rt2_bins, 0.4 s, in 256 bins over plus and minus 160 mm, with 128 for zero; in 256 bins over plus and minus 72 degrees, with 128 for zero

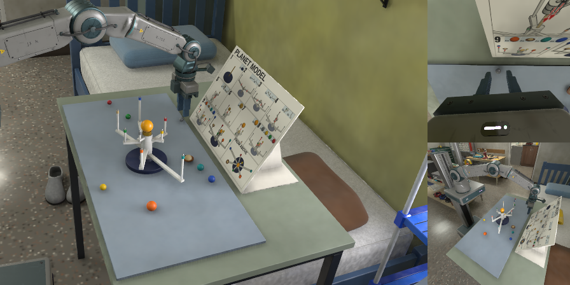R 733 200 53, 0 0 -100, 18 -98 0, 33. Base. Camera 327 -1138 865, 31 77 -56, 95 -31 9

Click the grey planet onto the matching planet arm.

0 126 129 111 128 128 128 178 128 128 128
